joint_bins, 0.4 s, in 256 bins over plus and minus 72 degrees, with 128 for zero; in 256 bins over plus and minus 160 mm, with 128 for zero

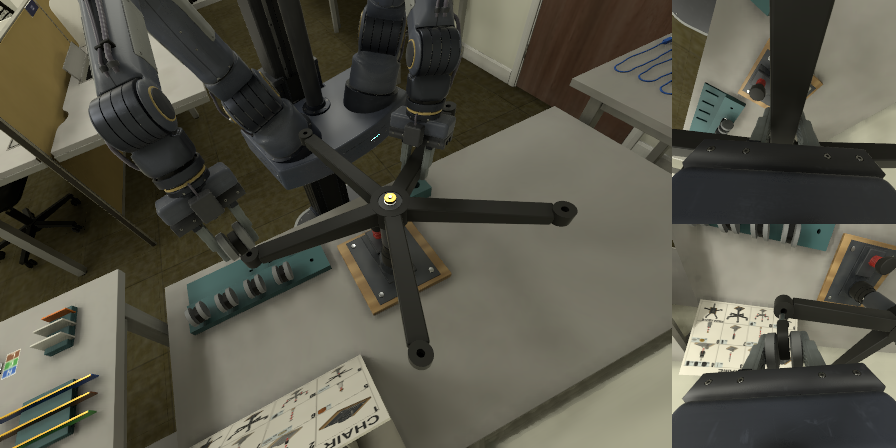R joints 10 -1 -14 105 -12 52 -24, 404 -401 1035, 31 1 -95, -5 100 0, 43. L joints -43 35 -16 104 2 40 -41, 423 -27 942, 9 -24 -97, 93 36 0, 32. Torso joints 494. Base. Camera 756 -364 1426, -56 22 -80, 57 80 -18

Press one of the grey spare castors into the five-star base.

128 129 128 129 128 126 128 78 128 128 128 128 128 128 128 0 128 128 128 128
